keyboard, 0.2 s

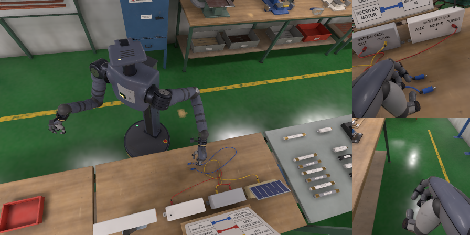R -692 1136 473, 6 90 -44, -98 14 15, 11, tips 17 29 106, 18 66 108, 6 44 74, -10 40 66, -22 39 60. L 239 1271 346, -36 90 -23, -38 8 92, 11, tips 17 -29 106, 17 -66 108, 7 -43 74, -10 -40 66, -21 -39 60. Base. Camera 1310, 7 87 49, 100 -8 0

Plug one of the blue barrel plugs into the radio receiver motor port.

R> x1 L> a3 f2 s1
